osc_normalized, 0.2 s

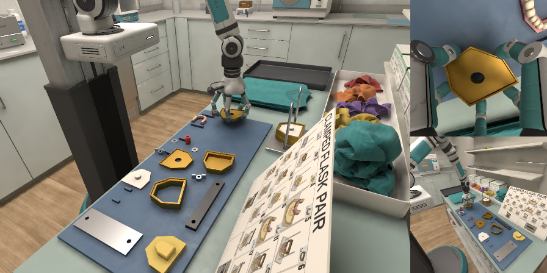R 524 73 51, 0 0 -100, -5 100 0, 84, tips 0 -52 146, 48 -17 146, 26 42 146, -25 42 146, -48 -17 146. Base. Camera 739 -759 496, -31 78 -54, 94 35 -4

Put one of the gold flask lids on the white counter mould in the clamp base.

[-0.002, -0.001, 0.061, 0.000, 0.000, 0.000, 0.14, 0.000, 0.000, 0.000, 0.001, 0.006, -0.006, 0.009, -0.001, -0.006, 0.000, 0.000, 0.000, 0.000, 0.000, 0.000, 0.000, 0.000, 0.000]
